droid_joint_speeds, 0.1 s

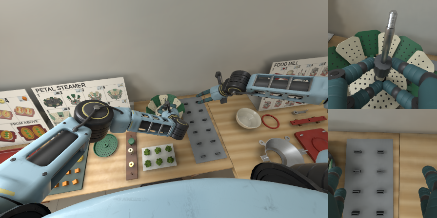R joints 98 72 -123 114 -121 48 -37, 495 -320 174, 42 2 -91, 4 -100 0, 112, tips 18 -66 131, 19 65 131, -19 65 132, -19 -65 131. L joints 68 -12 -122 72 -161 81 38, 500 -83 107, 82 9 -56, 17 -98 10, 17, tips 19 17 131, 19 -16 130, -19 -5 127, -19 8 127. Torso joints 839. Base. Head -9 57. Camera 123 -13 705, 53 -8 -84, -15 -99 0

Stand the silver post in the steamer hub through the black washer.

[0.00, 0.00, 0.00, 0.00, 0.00, 0.00, 0.00, 0.00, 0.000, 0.000, 0.000, 0.000, 0.000, 0.000, 0.000, 0.000, 0.000, 0.000, 0.000, 0.000, -0.02, -0.02, -0.01, -0.04, 0.00, -0.01, 0.00, 0.98, 0.000, 0.000, 0.000, 0.000, 0.000, 0.000, 0.000, 0.000, 0.000, 0.000, 0.000, 0.000, 0.000, 0.000, 0.000, 0.00, 0.00, 0.00]
